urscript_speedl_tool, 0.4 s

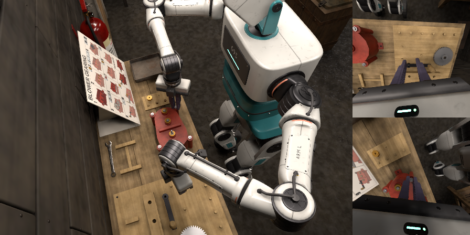R -67 908 625, 0 100 0, 96 0 -27, 12. L -54 879 265, 0 100 -3, 46 -3 -89, 32. Base. Camera 1824, -6 85 53, 100 7 0

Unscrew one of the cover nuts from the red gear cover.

speedl(in_tool([0.000, -0.001, -0.001, 0.01, -0.01, -2.12]), a=5) # right
rq_move(255) # right
speedl(in_tool([0.150, -0.063, -0.037, 0.03, -0.02, 1.82]), a=5) # left
rq_move(191) # left
set_base([0.000, 0.000, 0.000])
